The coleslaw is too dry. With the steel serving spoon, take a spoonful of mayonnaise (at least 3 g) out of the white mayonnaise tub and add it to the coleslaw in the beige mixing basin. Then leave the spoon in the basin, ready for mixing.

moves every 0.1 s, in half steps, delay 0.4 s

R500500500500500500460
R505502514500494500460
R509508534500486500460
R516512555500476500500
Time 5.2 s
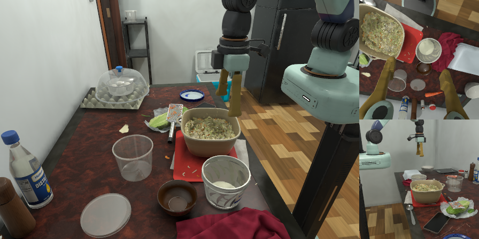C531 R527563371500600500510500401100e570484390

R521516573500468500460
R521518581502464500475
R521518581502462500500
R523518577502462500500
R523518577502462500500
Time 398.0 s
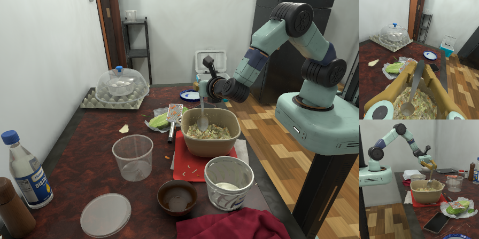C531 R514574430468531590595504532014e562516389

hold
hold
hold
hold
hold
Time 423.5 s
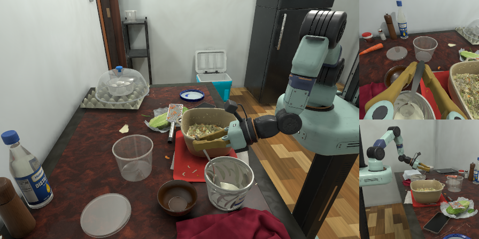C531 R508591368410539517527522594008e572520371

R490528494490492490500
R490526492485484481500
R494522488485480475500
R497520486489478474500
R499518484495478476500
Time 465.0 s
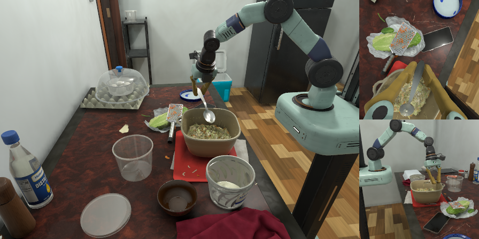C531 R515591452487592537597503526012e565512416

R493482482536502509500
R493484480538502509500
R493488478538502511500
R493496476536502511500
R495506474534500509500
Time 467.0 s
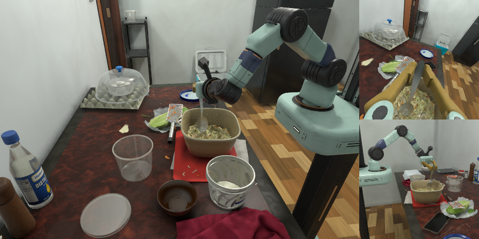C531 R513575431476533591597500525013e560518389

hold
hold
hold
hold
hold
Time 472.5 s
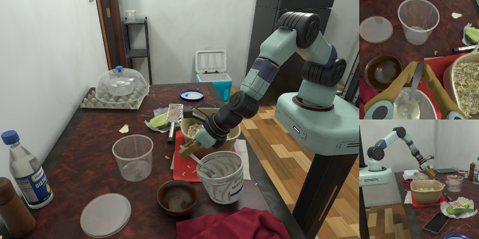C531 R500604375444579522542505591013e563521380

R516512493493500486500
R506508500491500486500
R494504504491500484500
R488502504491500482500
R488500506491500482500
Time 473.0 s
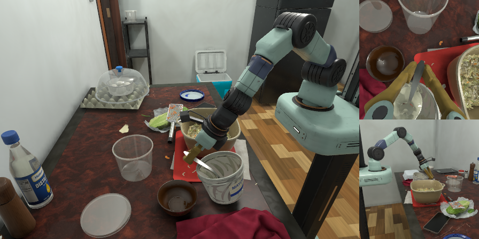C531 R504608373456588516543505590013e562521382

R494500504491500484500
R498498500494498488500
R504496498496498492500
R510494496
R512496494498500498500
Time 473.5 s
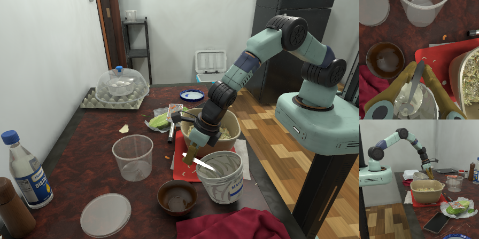C531 R503609373469595509544506590013e558523385

R510498496498500496500
R506498500496502492500
R502496504496504490500
R502492506496506490500
R506490502494504488500
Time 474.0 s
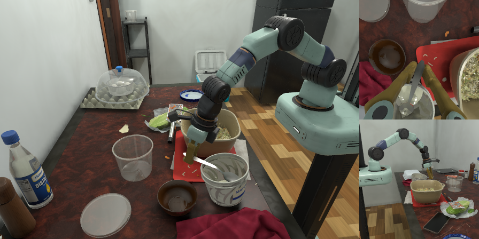C531 R504608372475597505544507590013e558523386

R506492500496502492500
hold
hold
hold
hold
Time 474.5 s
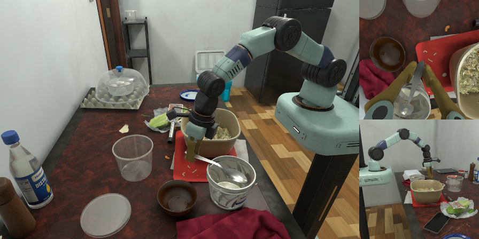C531 R505607373483599501547507588013e557524388

hold
hold
hold
hold
hold
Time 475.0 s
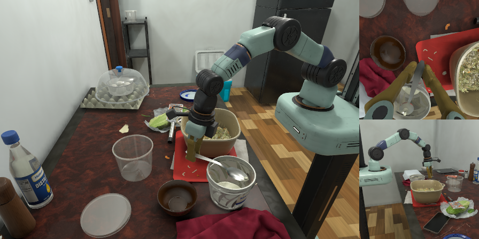C531 R506606373485599501547507588013e557524388

R493492514498508496500
R487484531498516494500
R484478547498524492500
R484472559498530492500
R493470566498534496500
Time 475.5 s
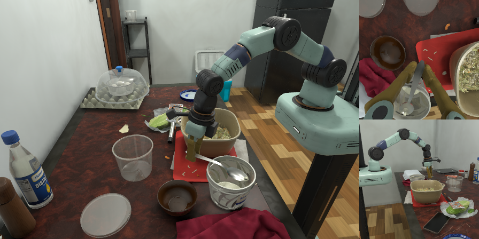C531 R506606373484599501547507588013e557524388

R503472572500536498500
R513478580504534500500
R517482585504530500500
R519488585502524500500
R521494583502520500500
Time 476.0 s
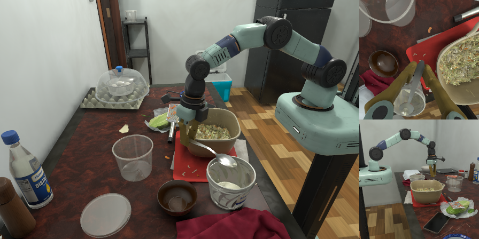C531 R503600387490600500569506572013e556522397

R521496579504518500500
R521498577504516500500
R521498577504516500500
R521498577502516500500
R519498575504514500500
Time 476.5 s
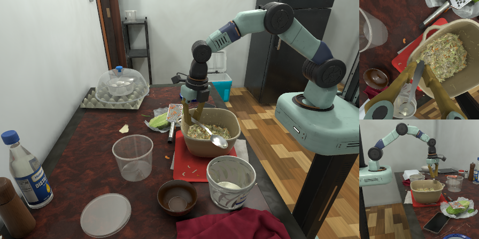C531 R507596407490599503583506555013e559516405

R519500575504514500500
R517500575506514500500
R517498573508514502500
R513496572510514504500
R509496566514514503500
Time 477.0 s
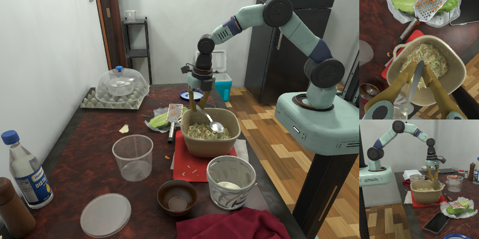C531 R512595428491599506590506542013e562514414

R504496552514510503500
R499496536512506504500
R499498520508504502500
hold
R500500500
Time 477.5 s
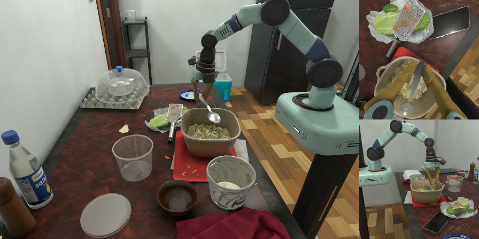C531 R517595448490598515595505529013e564514421

hold
hold
hold
hold
R498492502508500502500
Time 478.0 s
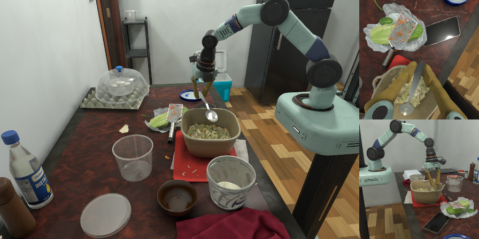C531 R516594452489597520596505527013e565514421

R496484502518500505500
R494478502528502507500
R494476500534502507500
R492474498536502507500
R492474496534502509500
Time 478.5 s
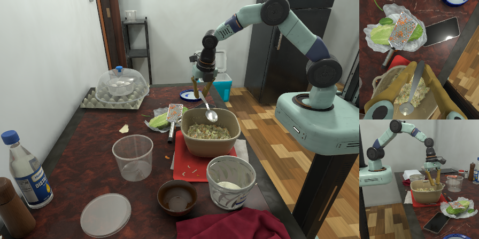C531 R516594452489597523596505528013e565514420

R494476492534502509500
R496478490536500509500
R496480488536500509500
R495482486536502509500
R495486482536502509500
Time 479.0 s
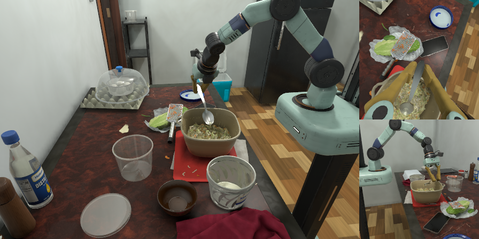C531 R515587452483585550596503527012e566510412

R495492480536502509500
R497498478536502509500
R497508476534502509500
R499526480524500507500
R501540482514500503500
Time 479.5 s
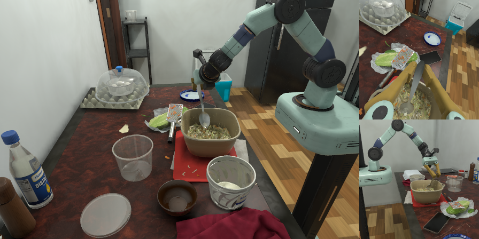C531 R513582448478562575596501527012e564512404

R507530468510500502500
R512508449508500502500
R512480448508500502500
R510456458508500502500
R507446478
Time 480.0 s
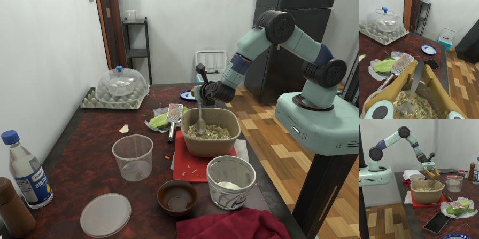C531 R513587442476538589596500526013e556522395

R504446496498502500500
R500456504496502500500
R498468506496500498500
R498484504
hold
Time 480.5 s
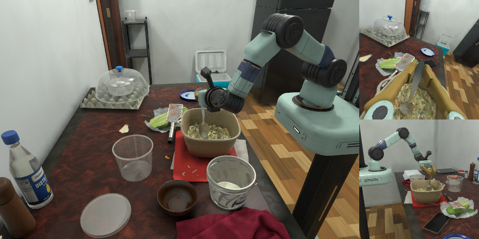C531 R515581431474531591596499527013e559521388

hold
hold
hold
hold
hold
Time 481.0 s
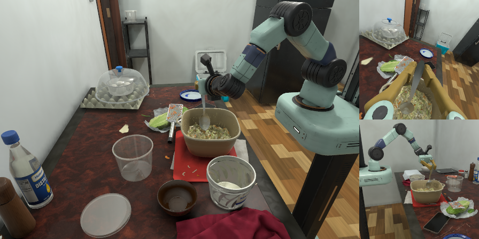C531 R515574432475534591596499527013e562516390

hold
hold
R500484496494494500500
R500468490490486498500
R499456480486476497500
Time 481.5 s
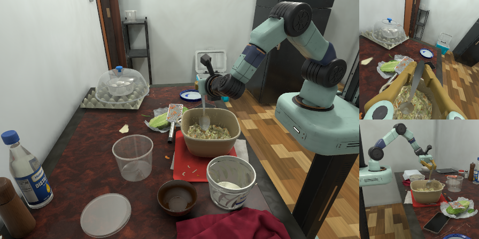C531 R515574432475534591596499527013e562516390

R499452468486472495500
R498462442488468494500
R495476420492468496500
R494488404496468498500
R496494398496468498500
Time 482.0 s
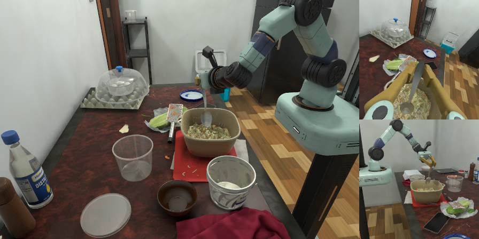C531 R515568429466541585593500537013e569509392

R498498396498468498500
R500502396498470498500
R500506396498472500500
R498506396498470500500
R494516400498468498500
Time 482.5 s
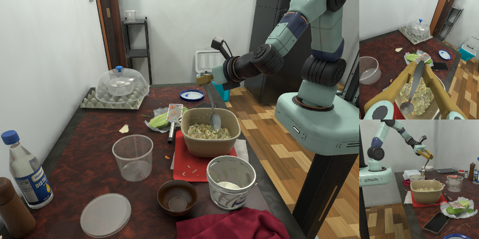C531 R514562408445547569578501562013e580503390

R492526406498464496500
R487542420496464494500
R480556439496464492500
R472570457496464490500
R471578471494464488500
